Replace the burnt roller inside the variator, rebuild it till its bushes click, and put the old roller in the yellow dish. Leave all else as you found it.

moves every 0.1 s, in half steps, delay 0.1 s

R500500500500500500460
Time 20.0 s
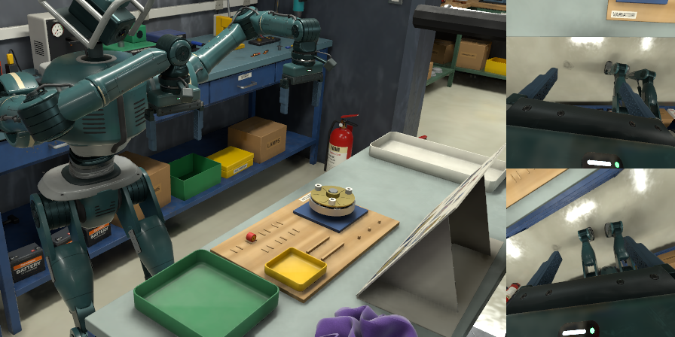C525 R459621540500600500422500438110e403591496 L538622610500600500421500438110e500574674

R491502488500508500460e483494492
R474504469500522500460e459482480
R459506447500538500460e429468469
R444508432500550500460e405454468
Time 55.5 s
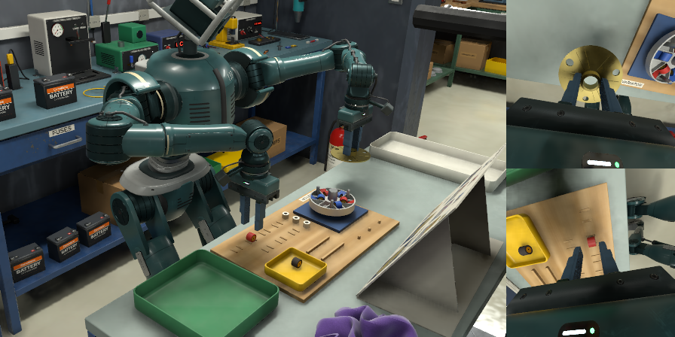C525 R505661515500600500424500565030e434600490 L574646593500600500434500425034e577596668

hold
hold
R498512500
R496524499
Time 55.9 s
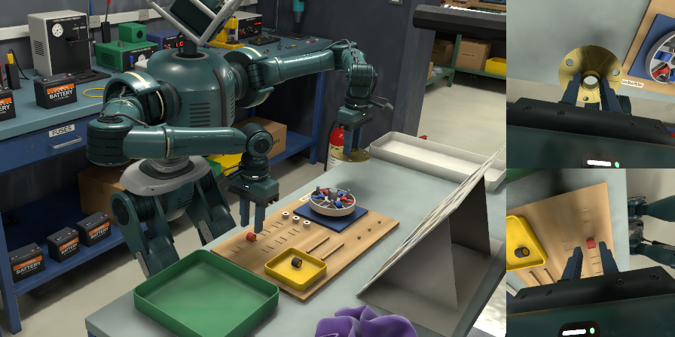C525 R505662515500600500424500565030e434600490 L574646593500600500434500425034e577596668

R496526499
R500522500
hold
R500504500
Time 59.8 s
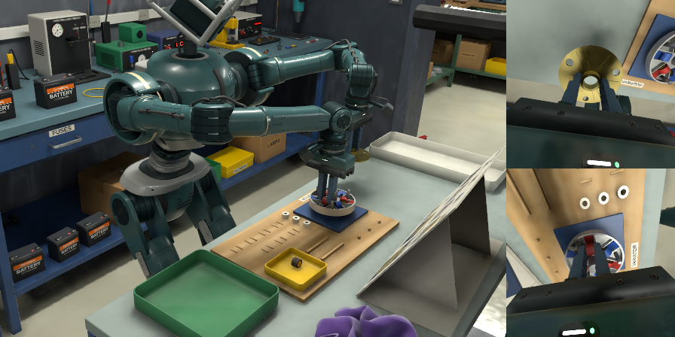C525 R551658544500600500424500565014e482598514 L574646593500600500434500425034e577596668

R500510498
hold
hold
R500502500500500500514
R500502500500500500504
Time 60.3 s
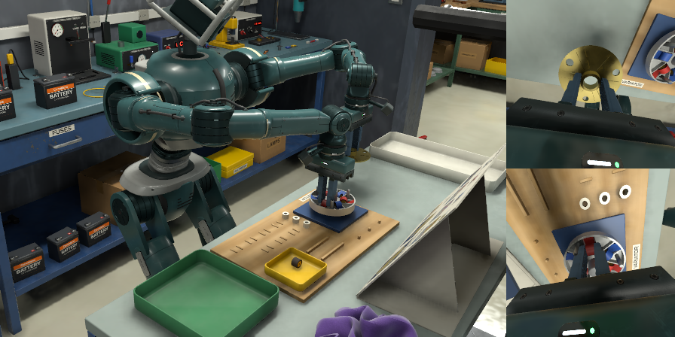C525 R551660543500600500424500565014e482599514 L574646593500600500434500425034e577596668

hold
hold
hold
hold
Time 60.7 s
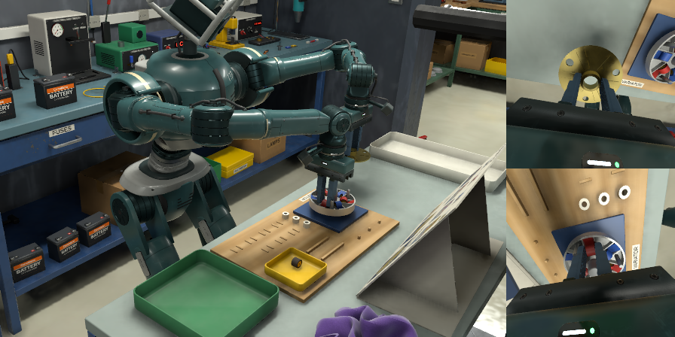C525 R551660544500600500424500565017e482599514 L574646593500600500434500425034e577596668

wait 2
R502488500
R502472500
R500450500
R495436495499500498540
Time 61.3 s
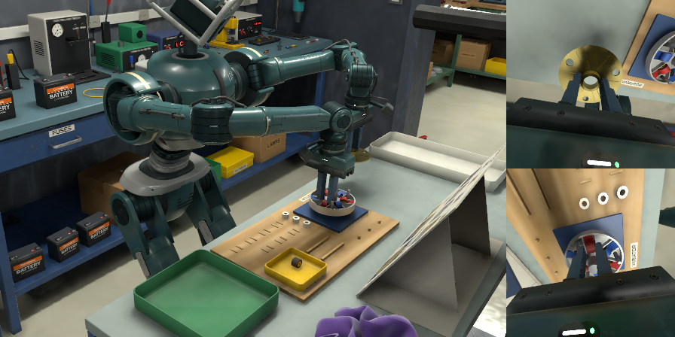C525 R551656544499600500424499565018e482598514 L574646593500600500434500425034e577596668

R474434480500500500540
R447444461500500500540
R429462444500500500540
R418482438500500500540e418486446 L497498495
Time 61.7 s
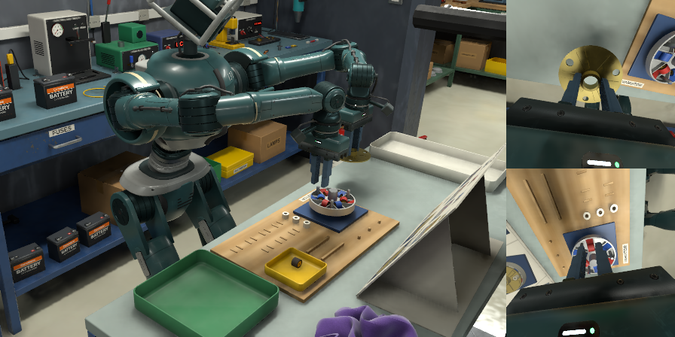C525 R543644538500600500424500565018e476591510 L574646593500600500434500425034e577596668

R416490435500500500540e413492451 L491498477
R416492435500500502532e410498455 L480498452
R414492435e411502461 L470496425
R414492435e407504466 L463498409
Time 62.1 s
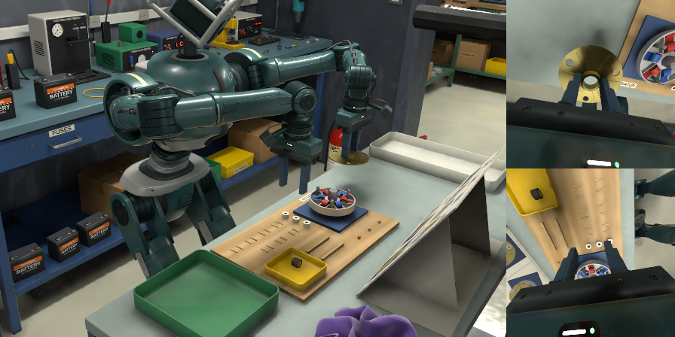C525 R526641524500600500424501565051e457590499 L571646586500600500434500425034e578596663

R414492435e406508472 L459498400
R418490436e408508479 L458496398
R422490439 L457496400
R425492442 L459500404
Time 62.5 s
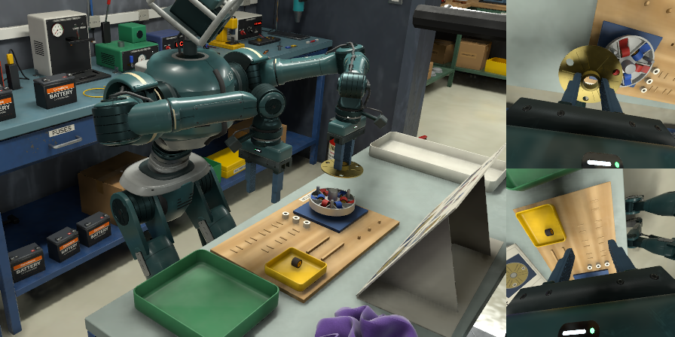C525 R508639510500600500424500565060e438591493 L563646565500600500434500425034e577593642

R441494455 L467510421
R462496471 L476520443
R482496488 L488524471
R495498497 L498522491
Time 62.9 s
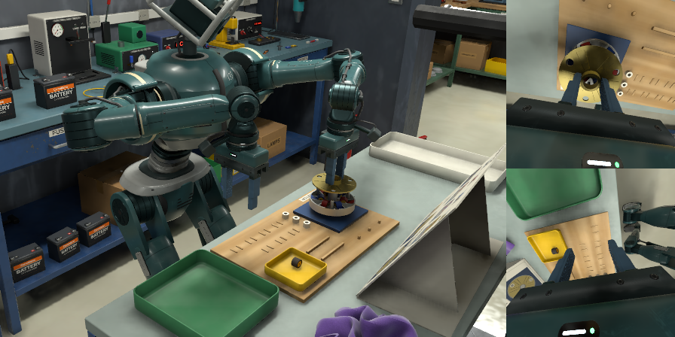C525 R497638502500600500424500565060e424594491 L556649550500600500434500425034e572594625

L502512500
hold
hold
L500504500
L500508500
